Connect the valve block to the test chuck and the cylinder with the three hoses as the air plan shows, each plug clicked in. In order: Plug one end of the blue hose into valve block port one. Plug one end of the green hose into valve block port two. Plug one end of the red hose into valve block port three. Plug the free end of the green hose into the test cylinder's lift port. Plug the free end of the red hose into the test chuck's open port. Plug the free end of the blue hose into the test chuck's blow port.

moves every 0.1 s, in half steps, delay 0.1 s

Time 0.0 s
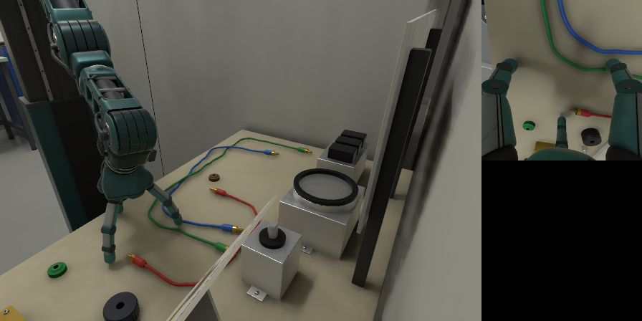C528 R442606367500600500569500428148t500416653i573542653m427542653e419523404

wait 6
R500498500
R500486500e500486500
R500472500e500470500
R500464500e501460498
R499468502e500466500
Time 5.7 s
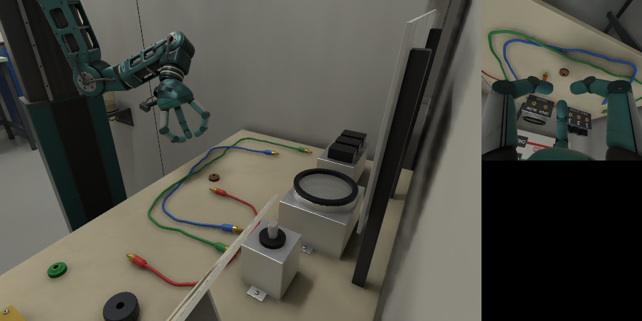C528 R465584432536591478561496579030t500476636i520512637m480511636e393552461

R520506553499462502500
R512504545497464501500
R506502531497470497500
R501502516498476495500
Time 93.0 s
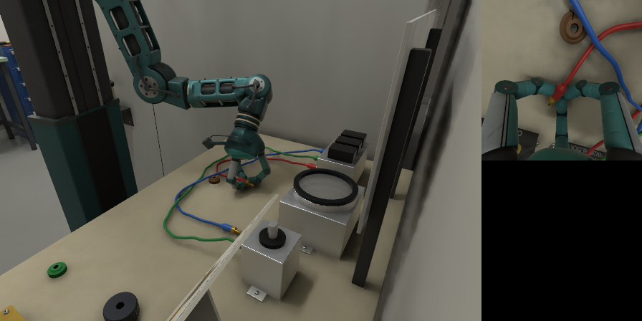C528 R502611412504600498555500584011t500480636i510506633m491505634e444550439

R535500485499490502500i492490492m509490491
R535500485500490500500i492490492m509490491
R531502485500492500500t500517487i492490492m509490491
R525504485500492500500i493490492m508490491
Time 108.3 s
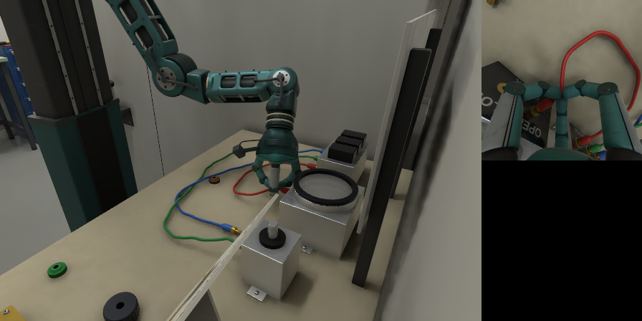C528 R517604395499600501519499598004t500490635i509505635m491505635e458543431

hold
R510498492499500497500
R516498490496500494500
R519498487494500493500
R524496487494500493500
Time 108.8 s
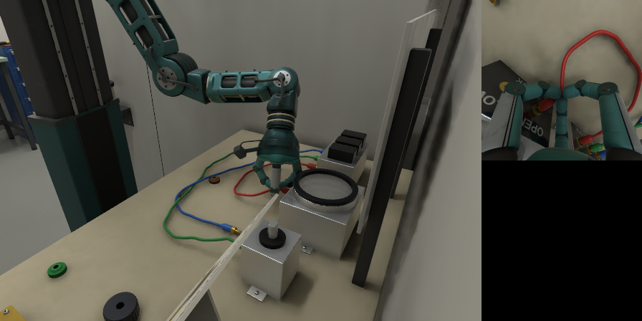C528 R517604394500600500519500598004t500490635i509505635m492505635e458543431

R526496486496500494500
R528496482496500494500
R526496481
R526494481
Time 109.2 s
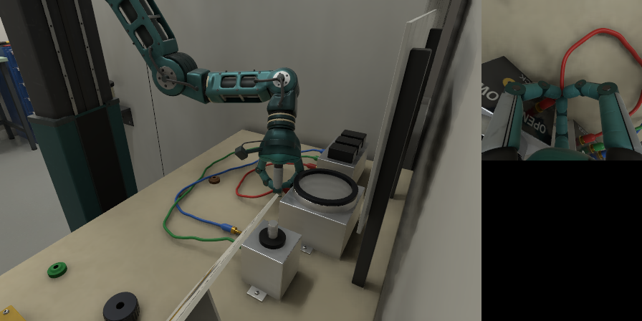C528 R519604394503600497519502598004t500490635i509505635m492505635e458543431

R528494482
hold
hold
hold
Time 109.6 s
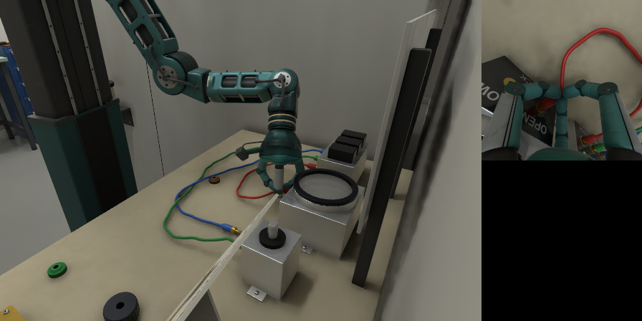C528 R519604393503600497519502598004t500490635i509505635m492505635e459543431

R518494489
R509494495
R500494500
R494496504
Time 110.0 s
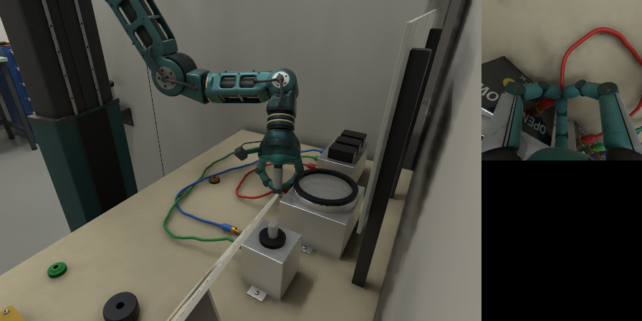C528 R518604394504600497519502598004t500490635i509505635m492505635e456544432

R492496503
R491496505
hold
hold
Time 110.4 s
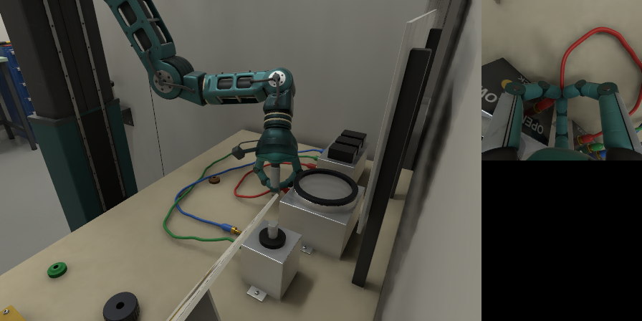C528 R517604394505600497519502598004t500490635i509505635m492505635e454545432

hold
R496498500t500512491i484491486m516491486
R498496499t500503496i493496493m507496494
R497494501t500494500i504502499m496502500
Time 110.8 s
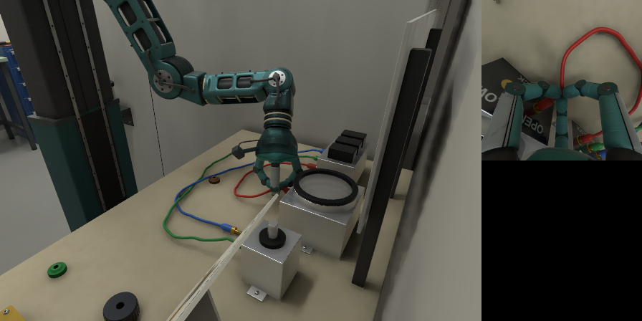C528 R518604394504600497519502598004t500490635i509505636m491505635e455545432

R497492501t500496501i503502501m497502501
R497484503t500491502i508505502m491505502
R495476502t500496501i504502502m495503502
R490470498502504501500t500494500i505503500m494503500
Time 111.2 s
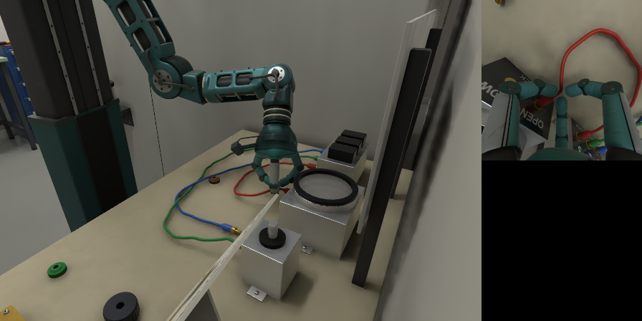C528 R517600395505600497519503598020t500481637i515509637m485509637e454545433

R483464490502506501500t500497500i503502500m497502500
R462462478502510501500t500498500
R438466467502514501500
R423480461501516503500
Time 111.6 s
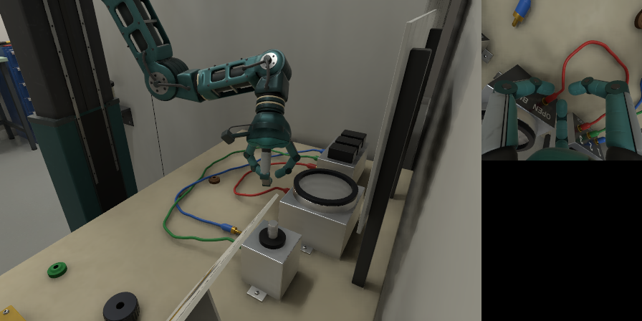C528 R509593391504600498526501597026t500479637i518510636m482511637e450547431

R420492459501516503500
R422506458501516503500
R425516462501516503500
R427530462501514503500
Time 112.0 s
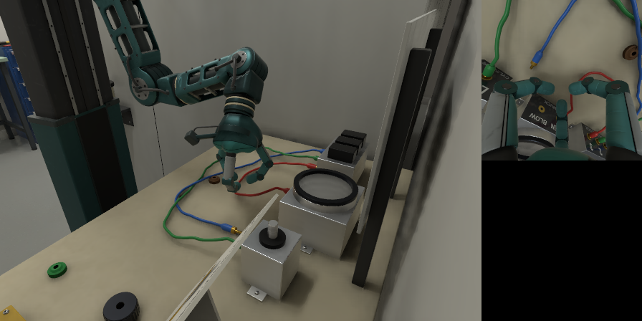C528 R492593382503600498537501593026t500479637i518511637m482511637e441550431

R433540465502514501500
R448546474502512501500
R466546482499508502500
R483538490499506502500
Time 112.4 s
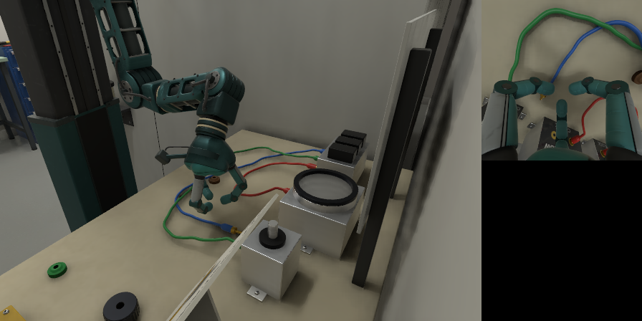C528 R480602376502600499545500589026t500479637i518511637m482511637e435551431

R493528497
R498518499
R498510499
hold
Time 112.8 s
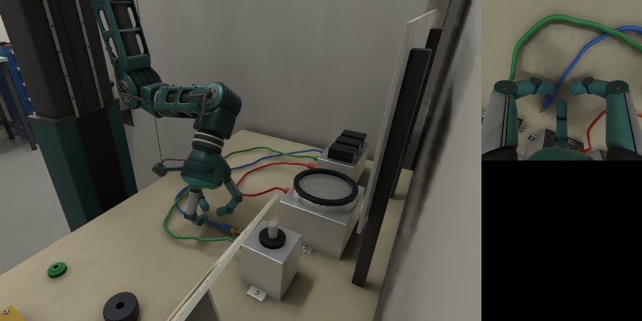C528 R479607376502600499546500589026t500479637i518511637m482511637e434551432

hold
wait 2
R505500498
R509500495500502500500
R510502493
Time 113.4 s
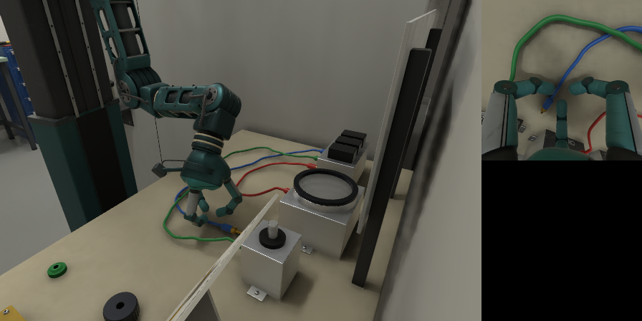C528 R480607375502600499547500589026t500479637i518511637m482511637e435551431

R510504493
R509506495
R506508496498500499500
R503510497
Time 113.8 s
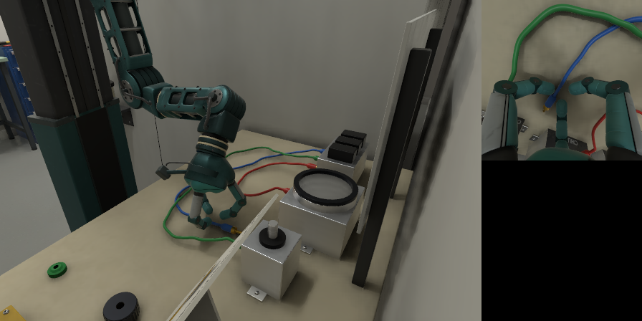C528 R482608374501600499547500588026t500479637i518511637m482511637e436551430

R501510498
R501510498
R501510498
R500510500
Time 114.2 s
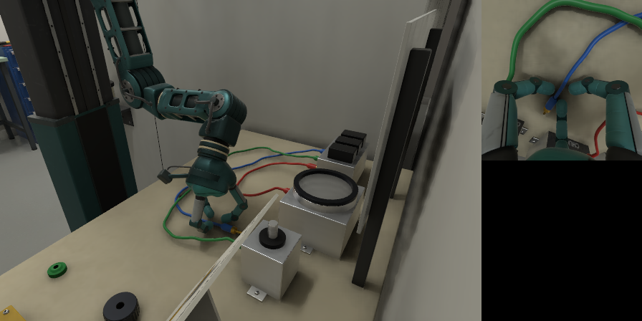C528 R482610373502600499547500588026t500479637i518511637m482511637e437551430

R500508500
R499508502
R500508500
R500506500
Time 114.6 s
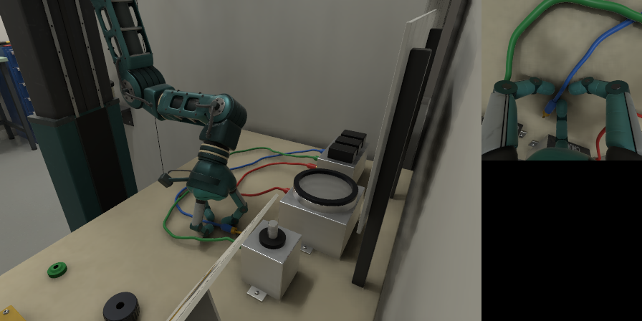C528 R482612373502600498547500588026t500479636i518510636m482511637e437550429

hold
hold
Rt500505500i496498501m504497500
hold
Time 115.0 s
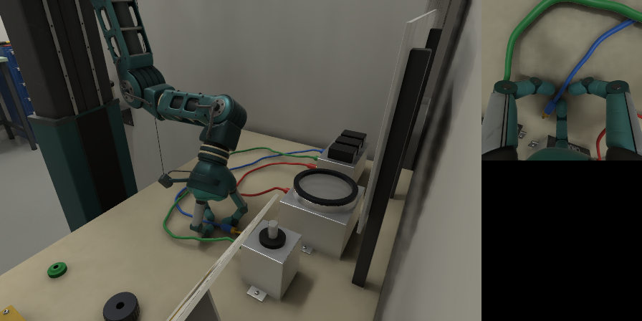C528 R482612373502600498547501588024t500480636i517510636m482510636e437550429

Rt500505500m504497500
Rt500504500i496498501m504498500
Rm504498500
Rt500503500i496498500m504498500
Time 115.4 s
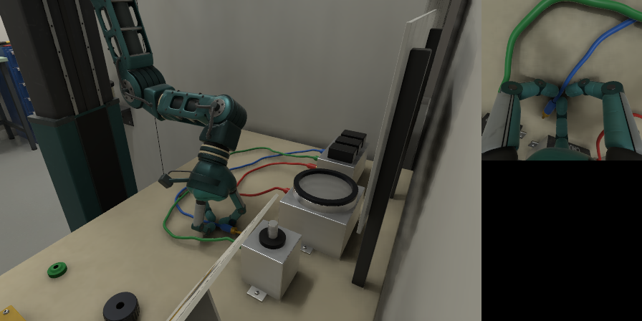C528 R482612373502600498547501588012t500486636i512507636m487507636e437550429

R500506500t500504500i496498500m504498500
Rt500504500m504497500
R501500498t500499500i500500501m505497500
Rt500504497i494496496m507496495
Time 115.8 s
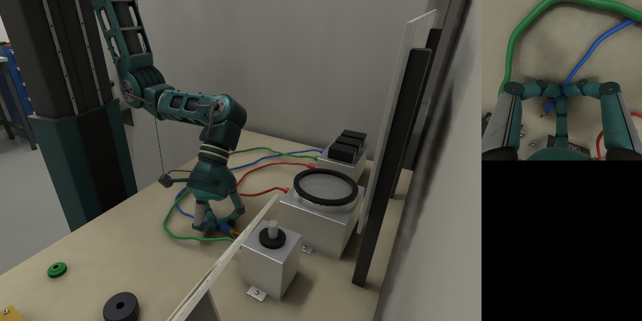C528 R482612373502600498547501588009t500487637i512507637m489506638e437550429

Rt500511492i486492489m514492488
R500502500t500517488i480489482m518489482
hold
hold
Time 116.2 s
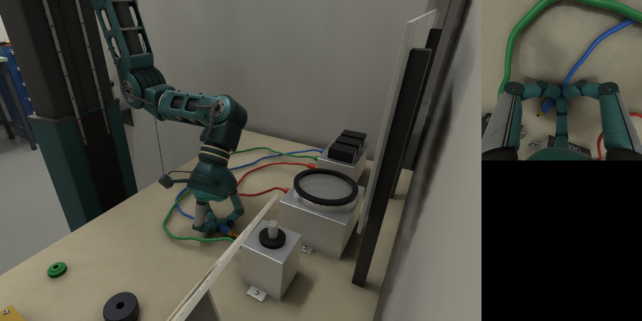C528 R482612373502600499547500588005t500489636i510506636m492505636e437550429

Rm518490483
hold
R500496500
R500488500
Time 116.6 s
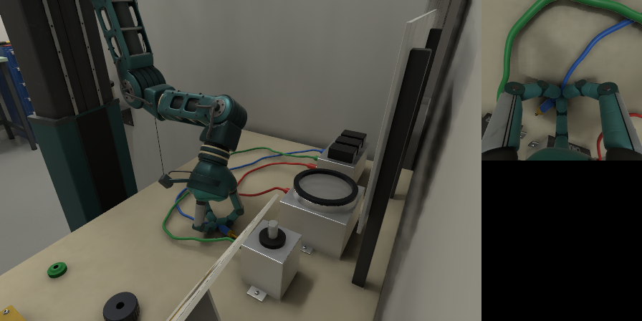C528 R482612373502600499547500588004t500489636i510506635m492505636e437550429

R501474503
R503462503500496500500
R512448512498490499500
R526438525497486497500
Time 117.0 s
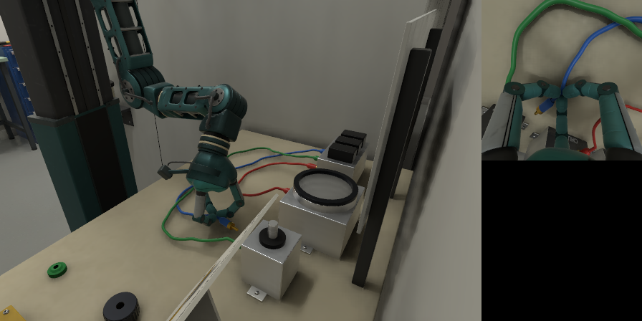C528 R483604374502600498544501590004t500489636i509505635m492505636e437551430

R543452537497480497500
R556480545497476497500
R557506539499478497500
R547520526499484497500
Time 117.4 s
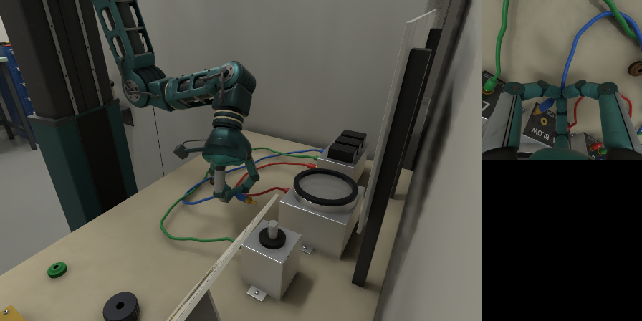C528 R494599383505600496530502595004t500489636i509505635m492505635e439551432

R534524511
R521522503500496500500i482489484
R512514499
R505508498
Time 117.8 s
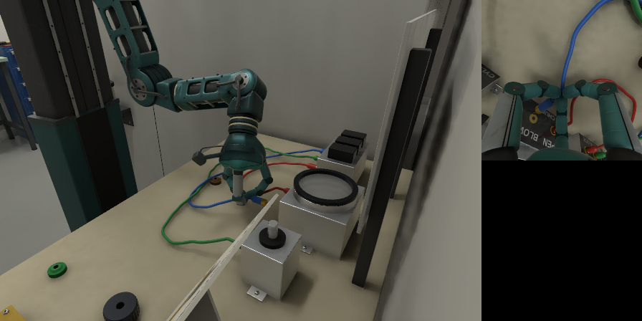C528 R499603384505600496526502597004t500489636i509505635m492505635e441550432

R503504499
hold
hold
hold
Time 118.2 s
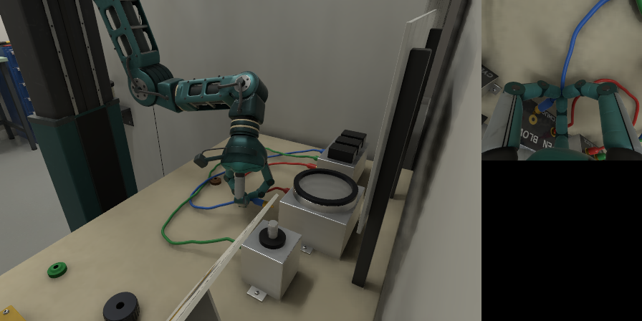C528 R500603384505600496526502597004t500489636i509505635m492505635e442550432

R503498499
R508498501502500501500
R511496501503500503500
R511496501502500505500
R513496501502500505500
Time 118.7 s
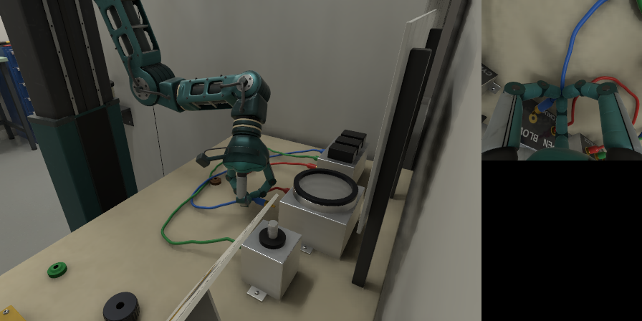C528 R501603384504600497526501597003t500489636i509505635m492505635e444549431

R512496503503500503500
R511496501505500504500
R509496500504500506500
R509498500504500506500
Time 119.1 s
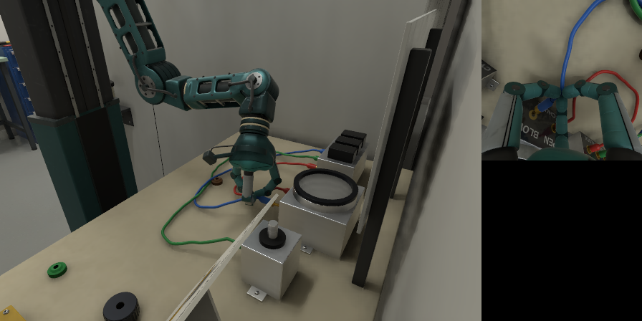C528 R503602384500600500526500597003t500489636i509505636m492505635e449547429

R509500500t500515489
R509502500501500503500
R509504500
R507506499
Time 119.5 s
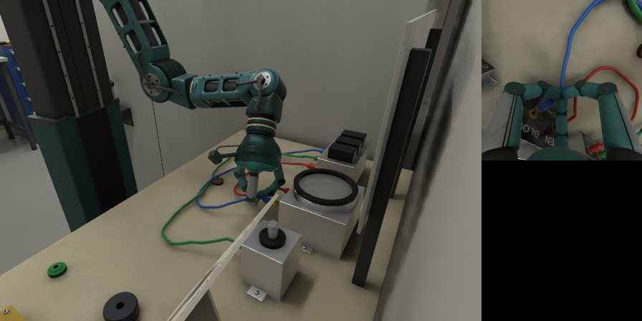C528 R505602384497600501526499597003t500489636i509505636m492504635e451546428

R507506499
R509506500
R509506500
R508504497
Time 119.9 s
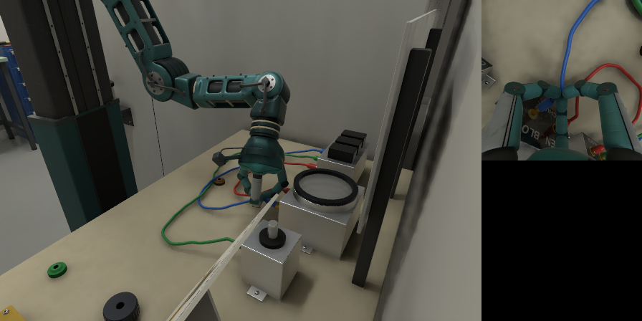C528 R507604384497600501526499597003t500489636i509505636m492504635e453545427

R507498494
R509496491
R511496490
R511494490
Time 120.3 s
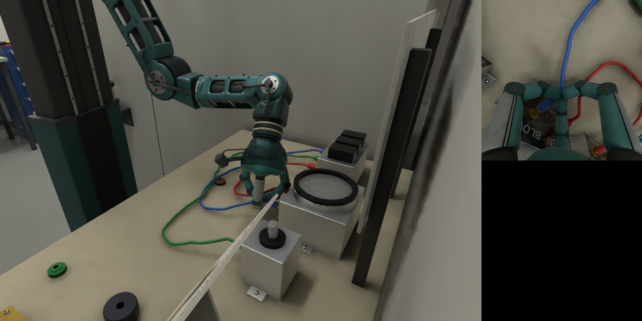C528 R508604383497600502526499597003t500489636i509505636m492504635e455544427

R510496492
hold
R506498496
hold
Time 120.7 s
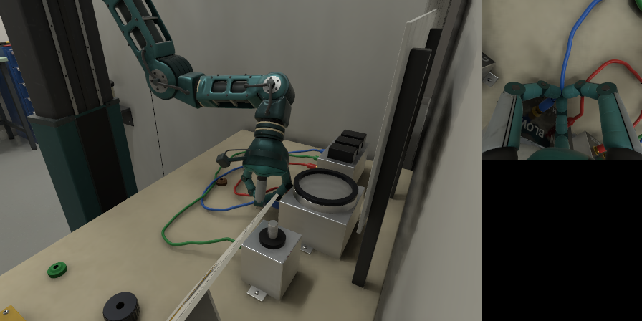C528 R509604383497600502526499597003t500489636i509505636m492504635e455544426

hold
R511498494496500494500
R516498490494500489500
R518496489491500485500
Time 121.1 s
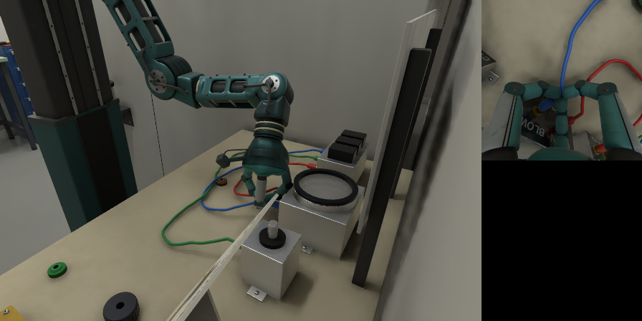C528 R509604382500600500526500597003t500490636i509505636m492504635e454545427

R524496487491500485500
R526498486492500488500
R530496483493500490500
R528496482
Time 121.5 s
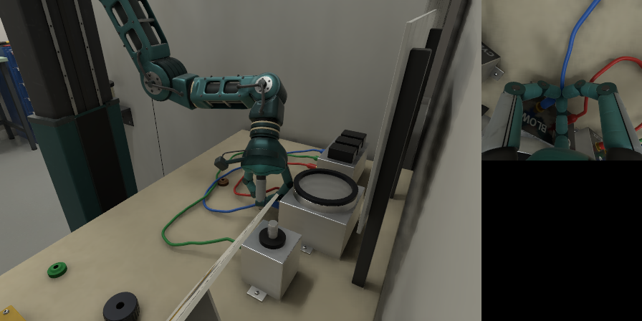C528 R511604381508600495526503596003t500490636i509505636m492504635e452546428

R528494482
R528492482
R528492482
hold
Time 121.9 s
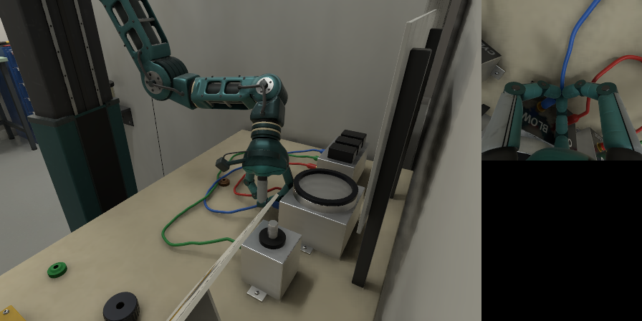C528 R511604381508600495526503596003t500490636i509505636m492504635e452545428

R527494484
R518492489
R509492495
R500494500
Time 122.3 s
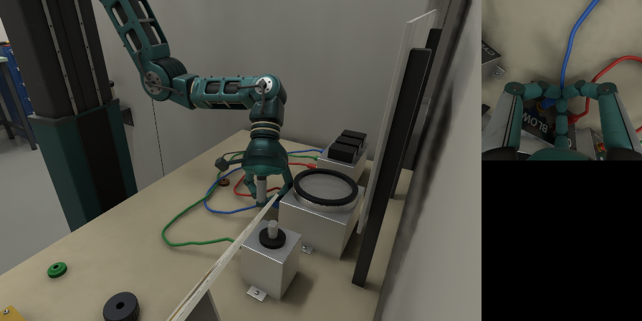C528 R511604382508599494526503596003t500490636i509505636m492504635e451546428

R495494502
R494494504
R491496505
hold
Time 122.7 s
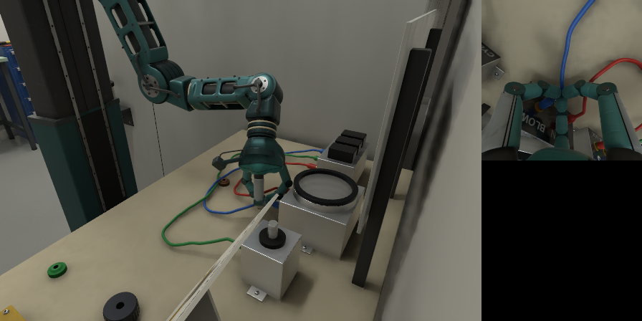C528 R510604382509599494526503596003t500490636i509505636m492504635e448547430

Rm518490483
hold
hold
R497498501i482489483
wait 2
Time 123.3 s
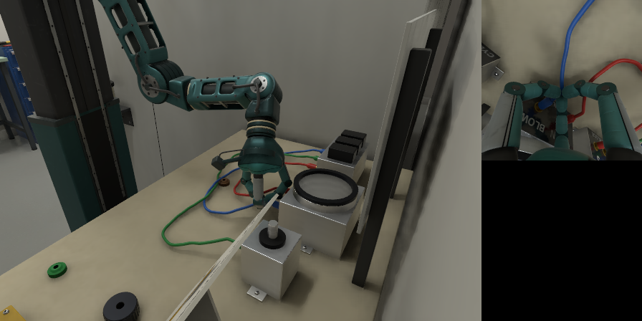C528 R510604382509599494526503596003t500489636i509505636m492504635e448547430

hold
R497498503
R494496504t500510492i487492488m513493488
R494494504t500500497i498499496m501499496
R494492504t500498500i502501500m497502500
R494484504t500492501i508505501m491505501
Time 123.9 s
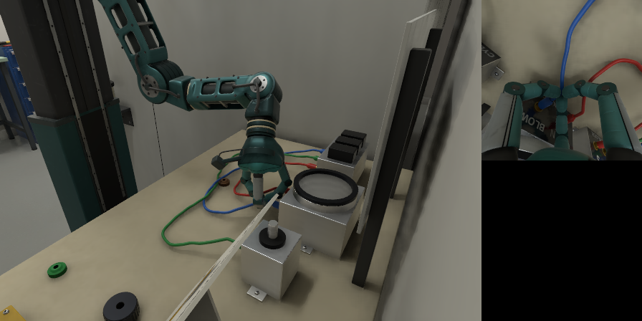C528 R509603382509599494526503596005t500488636i509505635m492505635e448547430

R493476506t500496501i506503502m494504502
R494468504t500493500i508504501m492504501
R494460504t500496500
R484448510
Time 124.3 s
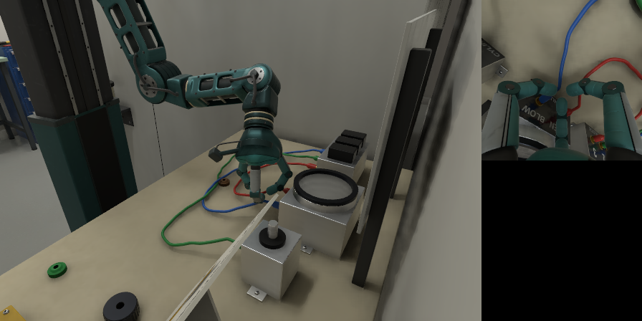C528 R508598383509599494526504596019t500482637i515509637m484509636e447548430

R471440520
R457442527
R449450530
R451464530
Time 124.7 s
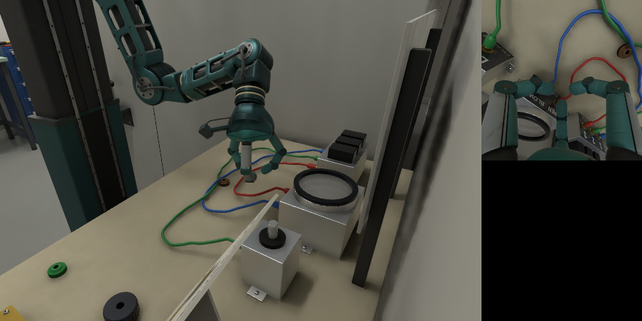C528 R501585388510599494526504596026t500479637i519511637m481511636e442550433

R459476527
R469486519
R478492514
R487496509
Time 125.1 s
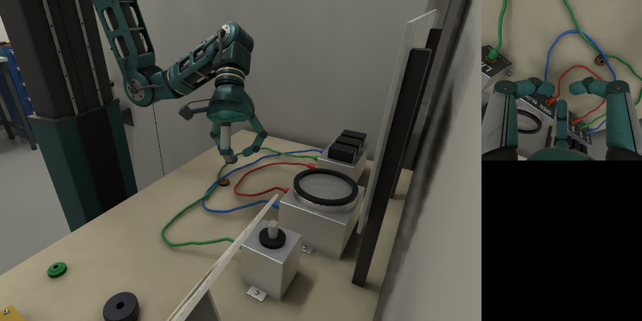C528 R493580393510599494526504596026t500479637i519511637m481511636e436551436

hold
R499500502
hold
hold
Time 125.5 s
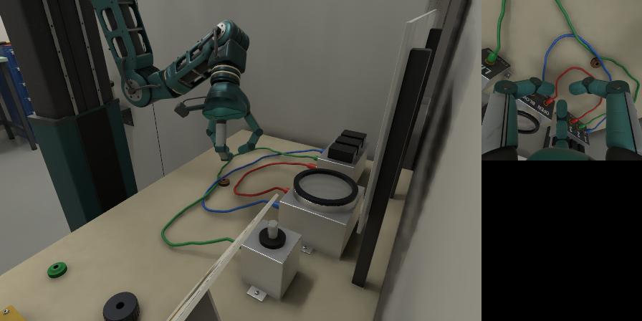C528 R492580394509599494526504596026t500479637i519511637m481511636e436552436

hold
hold
hold
hold
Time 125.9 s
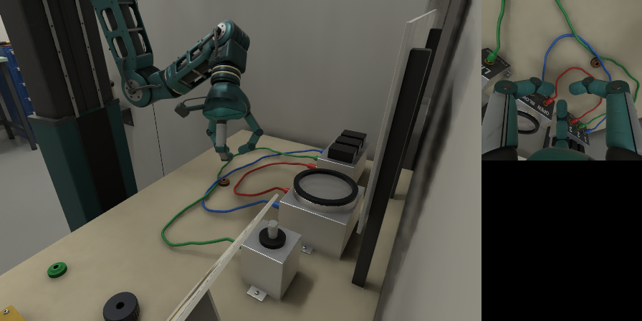C528 R492580394509599494526503596026t500479637i519511637m481511636e436552436

hold
hold
